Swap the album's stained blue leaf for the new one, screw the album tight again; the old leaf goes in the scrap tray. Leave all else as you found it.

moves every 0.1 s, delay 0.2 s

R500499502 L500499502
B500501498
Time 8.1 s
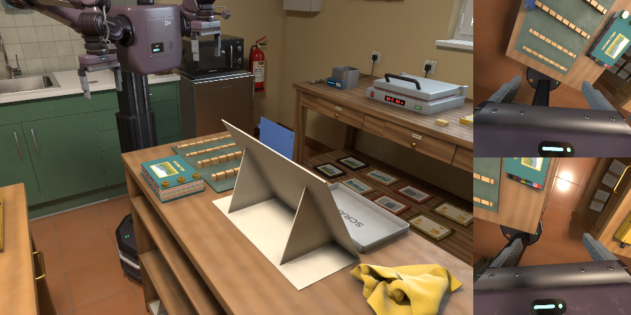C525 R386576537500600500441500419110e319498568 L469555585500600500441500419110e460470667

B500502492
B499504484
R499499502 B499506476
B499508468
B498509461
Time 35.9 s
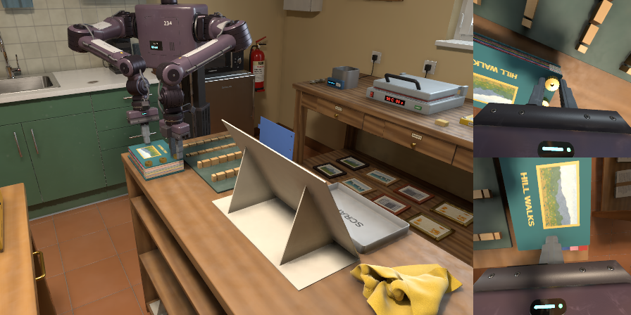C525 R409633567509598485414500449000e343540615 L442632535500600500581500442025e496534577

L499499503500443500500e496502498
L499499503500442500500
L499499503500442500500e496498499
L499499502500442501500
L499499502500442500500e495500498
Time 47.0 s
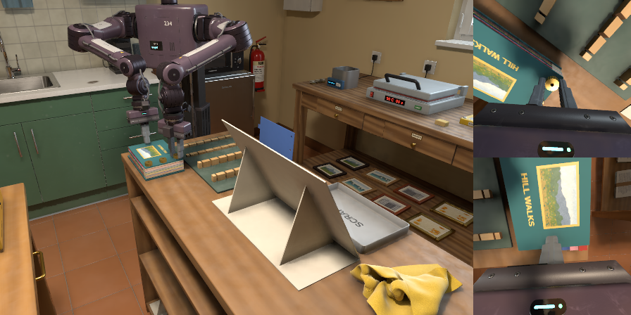C525 R409632567508598485414499449000e343540615 L442632535500600500592500461024e497534578

L499499502500442500500e497501500
L499499502500442500500e497500500
L499499502500442500500e496499499
L499499502500443500500
L499499502500443500500e496500499
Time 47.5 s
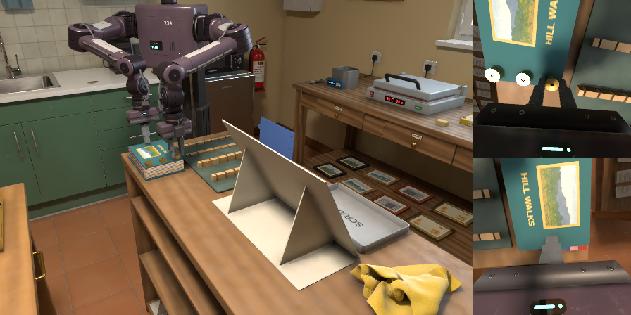C525 R409632567508598485414499449000e343540615 L443632535500600500567500574024e497536578

L499499502500442500500
L499499502500442500500e496499499
L499499502500442500500
L499499502500442500500e496501498
L499499502500442501500e498500499
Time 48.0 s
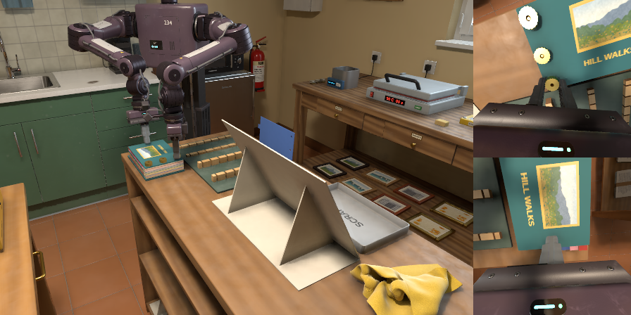C525 R409632567508598485414499449000e344540615 L442632535500600500464500593024e497537578

L499499502500442500500e497499500
L499499502500442500500
L499498501500443500500
L499497501500447500500e499508501
L500496502500467500500
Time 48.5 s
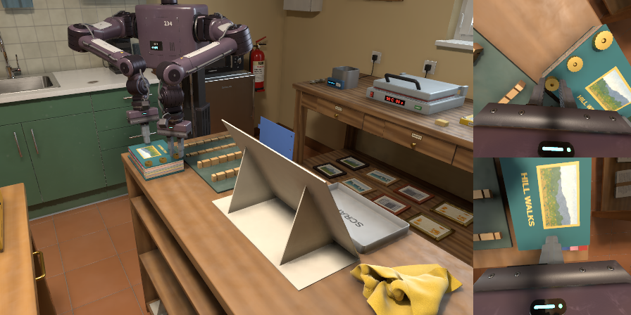C525 R409632567509598485414500449000e343540615 L442632535500600500400500509024e497539578

L500496502500488500500
hold
hold
hold
L502493498499523500500e496489497
L506488493499545500500e496480498
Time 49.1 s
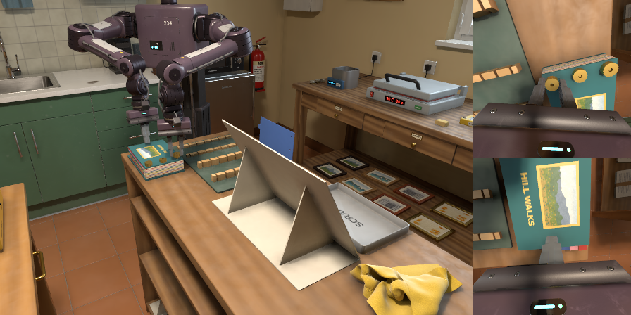C525 R409632567509598485414500449000e343540615 L442631535500600500402500479024e498539578

L512490486500552500500e494483498
L517498481500552500500e491490498
L516504481500552500500e489493497
L512508484500553500500e489499496
L508513490499553500500
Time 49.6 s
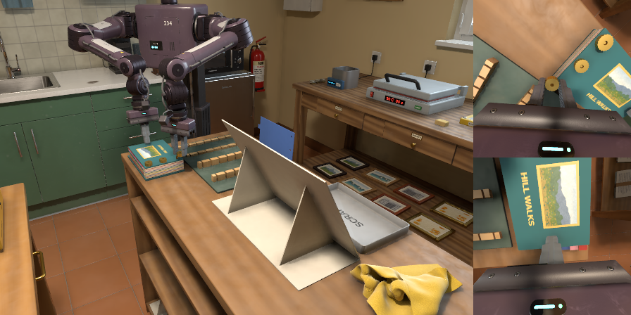C525 R409632567508598485414499449000e343540615 L449629528500600500419500559024e496531578

L505517496499552500500
L501517499499552500500
L500517501499553499500
L499518502499553499500e489509496
L499517501500552500500e491515498
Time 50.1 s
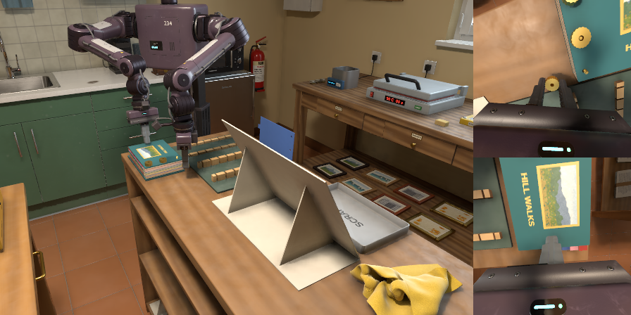C525 R409632567509598485414500449000e343540615 L452636523499600500497500600024e493532577

L500513502500552500500e494513499
L500508502500549500500e493507499
L500505502500530500500
L499504503500510500514
L499501501499502500511
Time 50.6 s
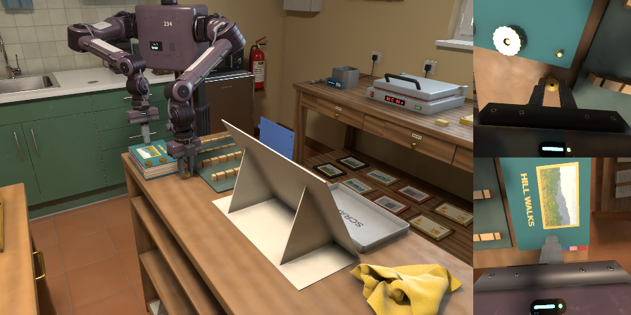C525 R409632567509598485414500449000e343540615 L452645523500600500585500552024e489536576

hold
hold
hold
hold
L500497502
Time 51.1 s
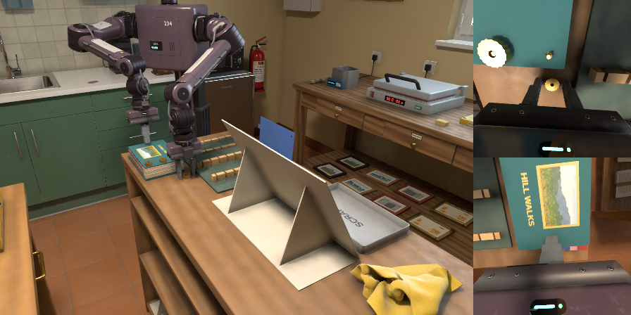C525 R409632567509598485414500449000e343540615 L452646523500600500587500549035e489536576

L500491502
L500483502500504500500
L500476502500522500500e502490501
L499472502500542500500e502488501
L498470502500551500500e501486501
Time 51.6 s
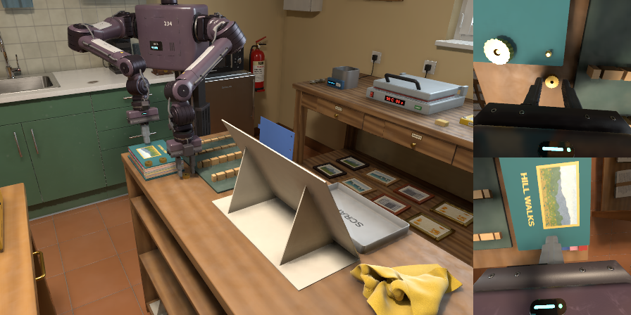C525 R409632567509598485414500449000e343540615 L452641523500600500591500542035e492533576

L495470503500552500503e499485501
L487474505500552500500e492489499
L479479507500553499500e485492497
L473488508500553499500
L471496509500552500503e479498496
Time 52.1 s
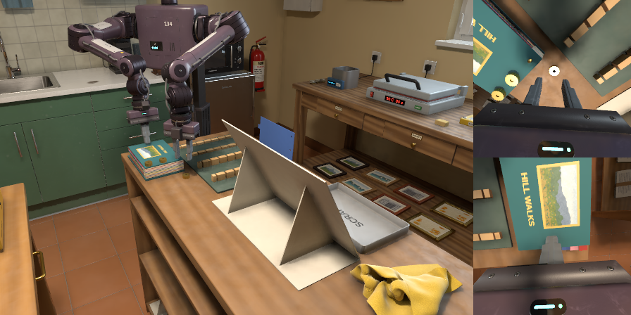C525 R409632567509598485414500449000e343540615 L449628524499600500591500458035e493526577

L473498508500552500495e478501496
L476500507500552500500e481501497
L481501506500552500500e482499498
L487502505500549500505e486503498
L494500503500530500500e491507498
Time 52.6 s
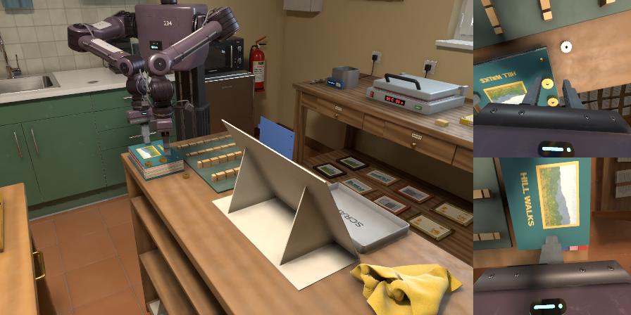C525 R409632567509598485414500449000e343540615 L435625528500600500512500401038e484523576

L498500502500510500500
hold
hold
hold
hold
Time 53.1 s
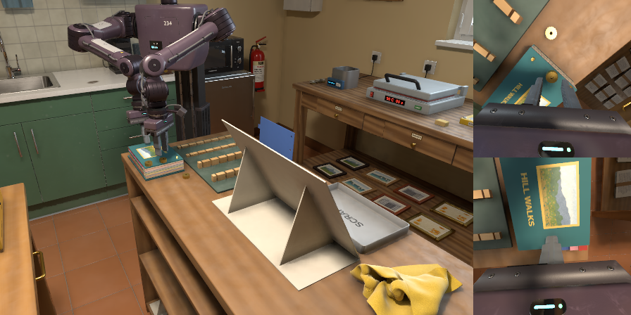C525 R409632567508598485414499449000e344540615 L431626528500600500465500406033e481524575

R499501501 L500504502500509500500
R499503501500499499500 L500510502500519500500
R500504501 L500512502500522500500
R499503501500500500500 L500511502500521500500
L500509501500521500500
L500508501499520500481
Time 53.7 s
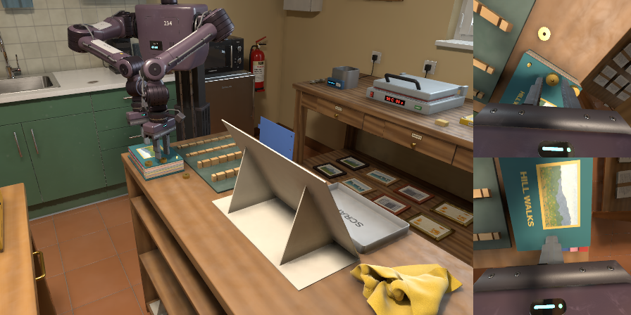C525 R409634567509598485414500448000e343541615 L431630529500600500442500419033e479525575

L500504501499512500500
L500500501500504500500
R500501502
L500499502
hold
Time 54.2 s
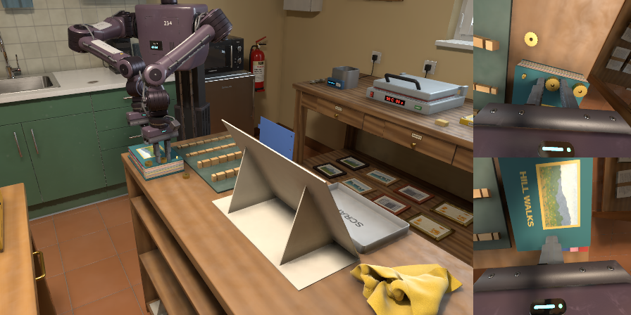C525 R409634567509598485414500449000e344541615 L431633529500600500424500435025e478525575

hold
hold
L500499502500475500500
L500499502500451500500
L500499501500443500500
L500499502500442500500
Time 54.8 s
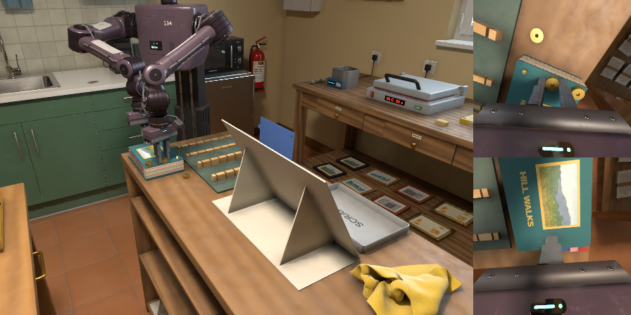C525 R409634567509598485414500449000e344541615 L431633529500600500444500417024e479526575

L500499502500441500500
L500499502500442500500
L500499502500443500500
L500499503500443500507
L500499503500442500500
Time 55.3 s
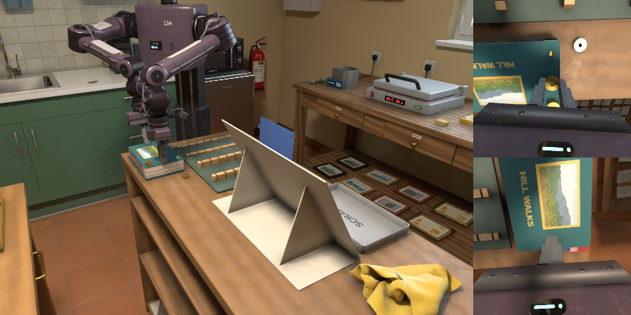C525 R409634567509598485414500449000e344541615 L431633528500600500559500419023e483535575

L500499503500442500500e496503500
R499500502 L499499503500442500500
R499498501 L499499503500443500500e495501500
R500497501 L499499503500443500500e494500499
R500496502 L499499503500442500500e495500500
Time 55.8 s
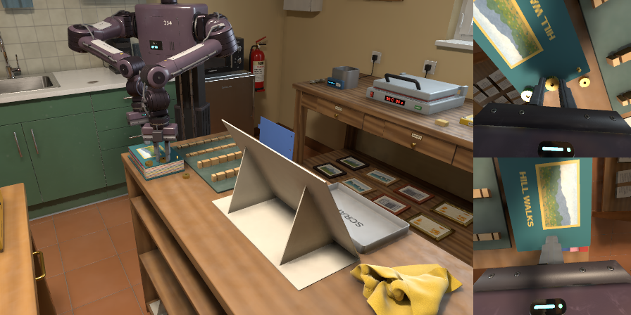C525 R409634567509598485414500449000e343540615 L432633528500600499598500517024e484538575

L499499503500442500500e494500499
R499498501 L498499503500443500500e494501500
L498499502500443501500e496501500
L498499502500442501500e495502498
L498499502500442500500e495503500
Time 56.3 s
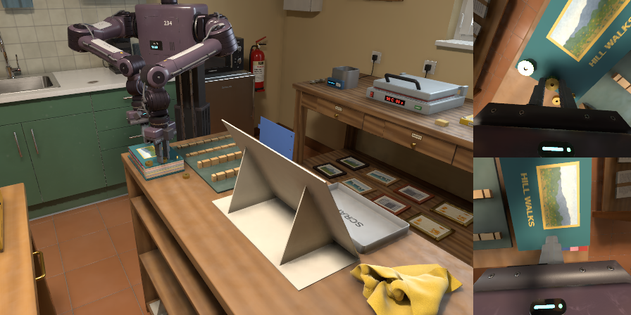C525 R409632567509598485414500449000e343540615 L432633529500600500528500596024e484537575

L498499502500443500500e495501500
L498499502500443500500
R499500502 L498499501500442500500e495503500
L498499501499442501500e496496499
L498499501499442500515
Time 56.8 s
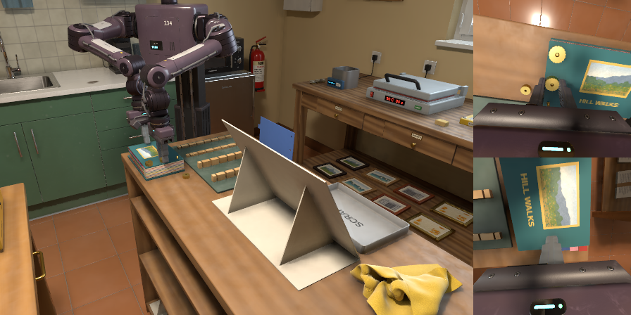C525 R409633567509598485414500449000e343540615 L432633529500600500434500575024e484538575

L498499501500442500509e497508501
L499499501500451501500
L499499501499492500500
L499499501500535500500
L499498501500554500500e493488500
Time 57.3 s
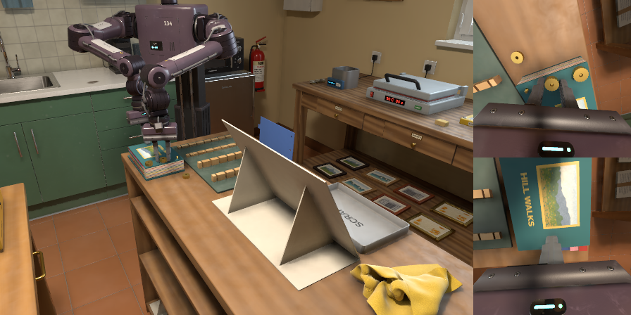C525 R409633567509598485414500449000e343540615 L431633529500600500400500496032e484540575

L500499502500558500500
L500499502500558500500
L500499502500558500500
L500498501500558500500e491488499
L500499501500557500500
